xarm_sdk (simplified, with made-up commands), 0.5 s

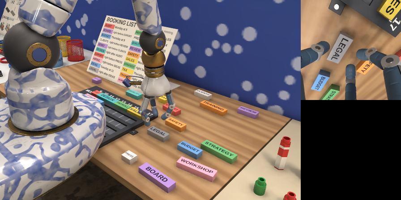R 403 -57 67, 11 0 -99, 99 1 11, 41, tips 0 -47 147, 17 10 147, -17 9 146. Base. Camera -199 -583 514, 66 61 -44, 68 -73 1
arm.set_servo_cartesian([402.8, -57.3, 66.9, 173.6, 0.1, 90.7])
arm.set_gripper_position(244)
arm.move_thumb(0.0, -46.9, 146.9)
arm.move_index(16.7, 9.5, 146.7)
arm.move_middle(-16.8, 9.2, 146.4)
base.move(0.0, 0.0, 0.0)

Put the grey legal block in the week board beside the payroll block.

arm.set_servo_cartesian([403.2, -77.0, 51.5, 173.6, 0.4, 90.6])
arm.set_gripper_position(242)
arm.move_thumb(0.0, -46.8, 147.0)
arm.move_index(16.4, 9.3, 146.5)
arm.move_middle(-16.9, 9.2, 146.3)
